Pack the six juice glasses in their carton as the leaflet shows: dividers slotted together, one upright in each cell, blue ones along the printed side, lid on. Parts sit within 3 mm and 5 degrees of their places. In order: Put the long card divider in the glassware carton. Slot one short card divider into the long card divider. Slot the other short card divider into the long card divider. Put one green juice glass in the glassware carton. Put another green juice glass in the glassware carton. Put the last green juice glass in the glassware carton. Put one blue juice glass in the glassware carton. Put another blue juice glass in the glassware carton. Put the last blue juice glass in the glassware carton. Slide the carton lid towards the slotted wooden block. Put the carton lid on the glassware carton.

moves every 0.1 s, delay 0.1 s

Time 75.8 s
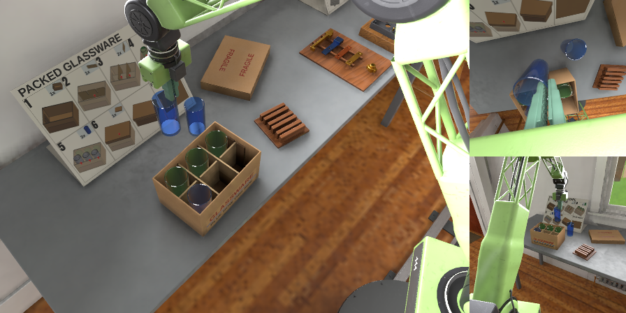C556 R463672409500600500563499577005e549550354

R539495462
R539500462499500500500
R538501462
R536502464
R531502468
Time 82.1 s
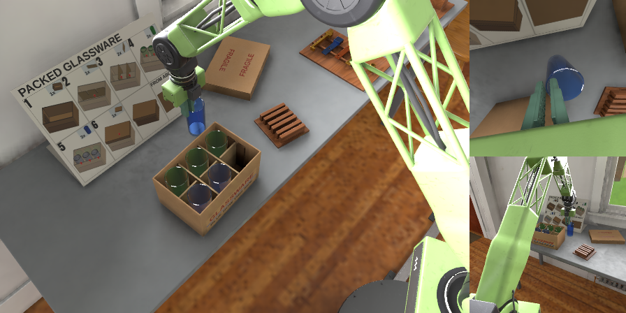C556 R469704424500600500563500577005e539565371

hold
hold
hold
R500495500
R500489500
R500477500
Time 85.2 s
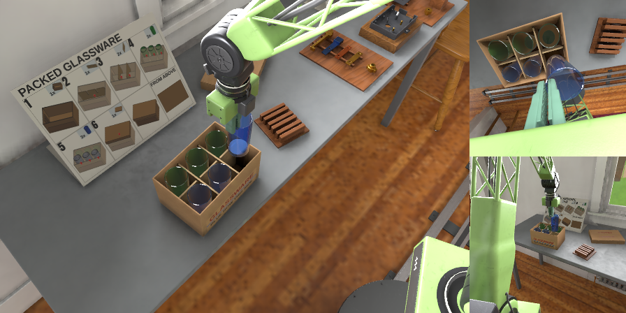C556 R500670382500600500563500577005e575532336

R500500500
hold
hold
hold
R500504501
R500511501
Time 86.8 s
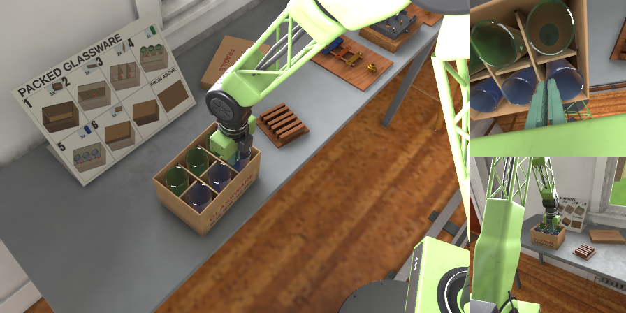C556 R500702382500600500563500577005e556543347

R500505500
R500501500500500500514
R500502500500500500506
hold
hold
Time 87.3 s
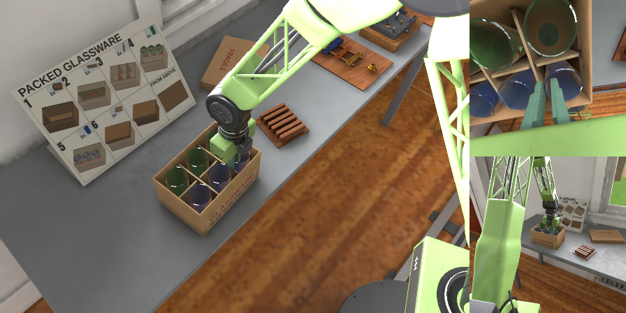C556 R500704382500600500563500577012e555544348

hold
hold
R500493500
R500486500
R501475499
R500470500
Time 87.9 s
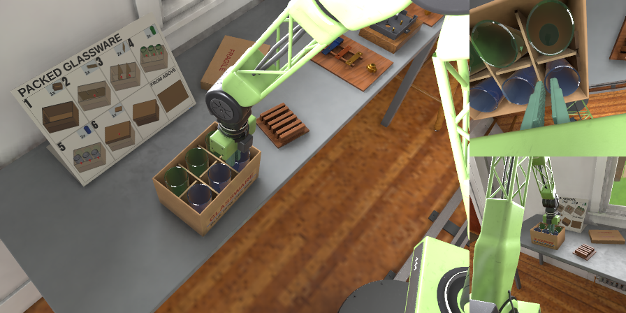C556 R500700382500600500563500577012e557543347

R500473500
R500482500
R500492500
hold
hold
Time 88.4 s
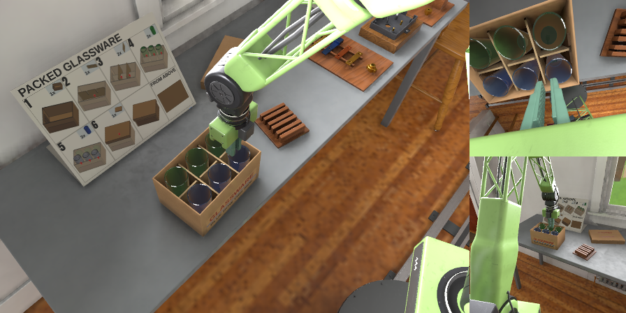C556 R500689382500600500563500577012e564538343

R500500500
hold
B500501498
B501503492
B503507483
B505511474
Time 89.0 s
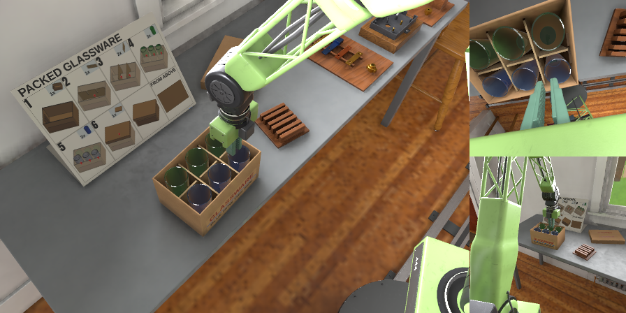C556 R500689382500600500564500577012e564538343

B506516466
B507520458
B508524450
B508528444
B507532437
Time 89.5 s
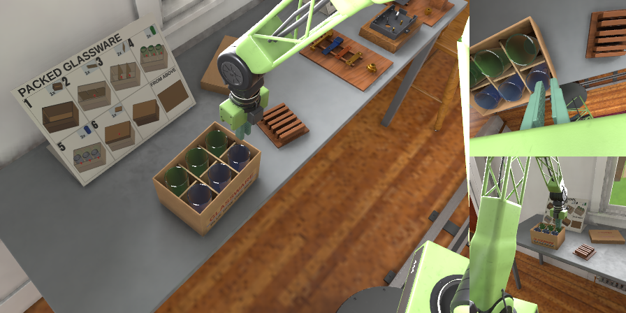C556 R507689395500600500574500567012e565538347

B507535432
B506539427
B503542423
B501544420
B499545418
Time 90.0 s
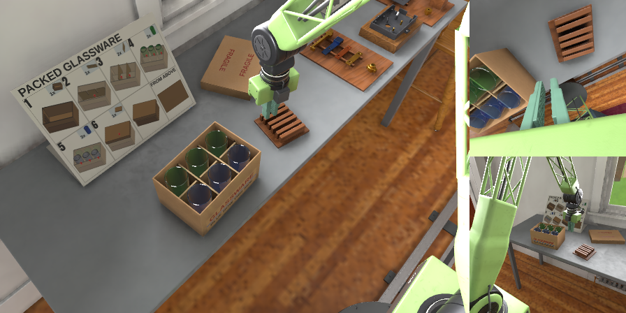C556 R526689411500600500589500546012e569538350

B496546416
B494546416
B491544418
B488542420
B486540422
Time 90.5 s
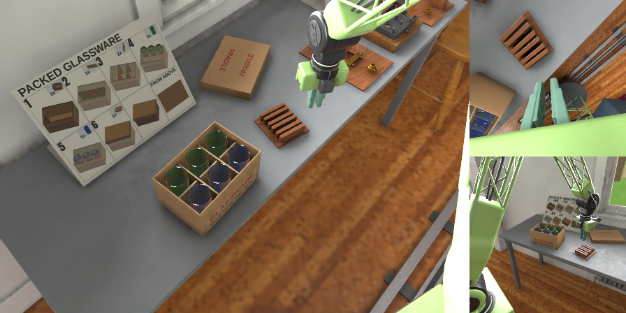C556 R553689419500600500598500520012e579538347

B485537425
B484533430
B484528436
B484524442
B486521449
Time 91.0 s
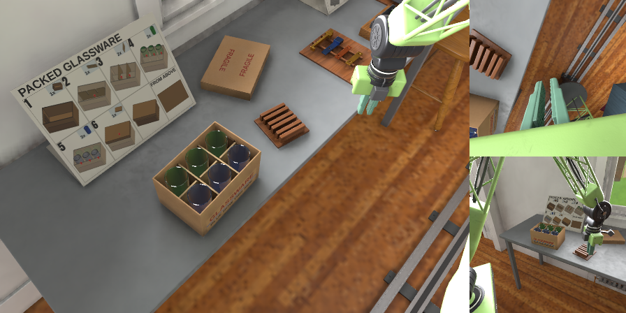C556 R585689413500600500600500492012e590538337

B488518456
B489513464
B491509472
B494506481
B497504490
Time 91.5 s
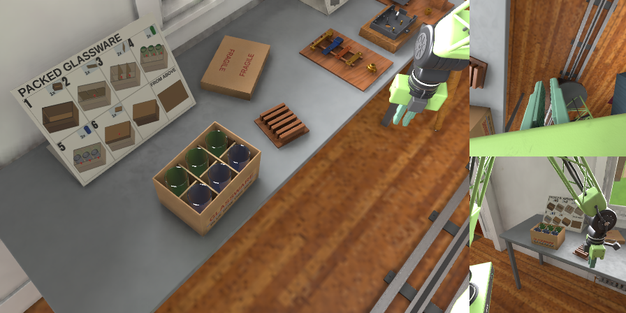C556 R607689404500600500597500475012e598538329

hold
hold
hold
hold
R495501504500502500500
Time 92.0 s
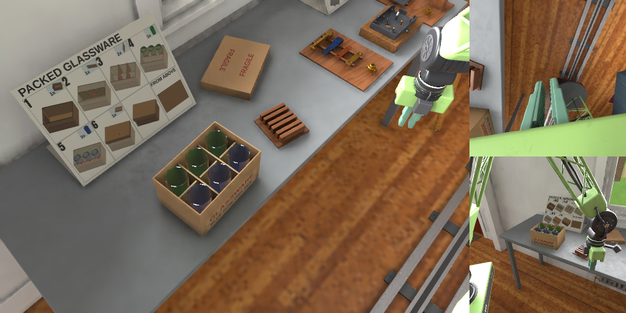C556 R609689403500600500596500473012e599538328

R489502508500505500500
R479503516500509500500
R471504522500512500540
R463506528500515500540
R460507531500517500540
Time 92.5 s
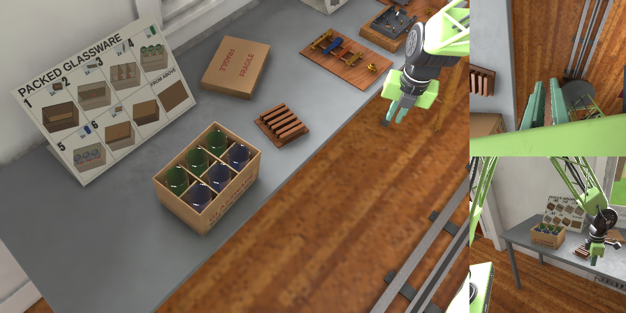C556 R601690409500600500592500462015e595540333

R458506531500518500540
R458507531500518500540
R458506532501518501540
R458507532501518501535
R458506532501517500500
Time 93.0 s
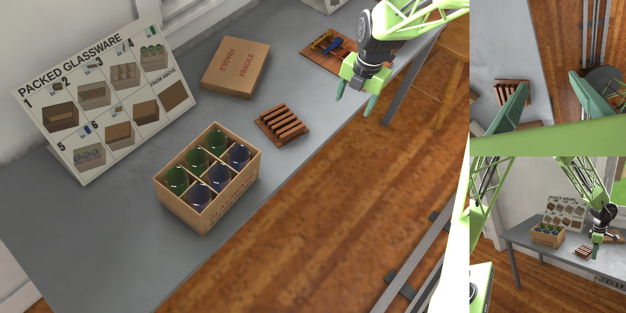C556 R579694426500600500575499434083e583548345

R458507532500517500500
R458506532500518501500
R458507532501518501500
R458507531501518500500
R458506531500517500500
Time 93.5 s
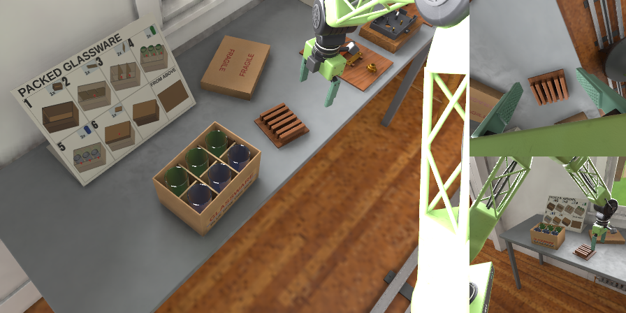C556 R556697443500600500549500413104e570558357

R458507532500517500500
R458507532501518501500
R457507532501518501500
R458506532501518500500
R458507532500517500500
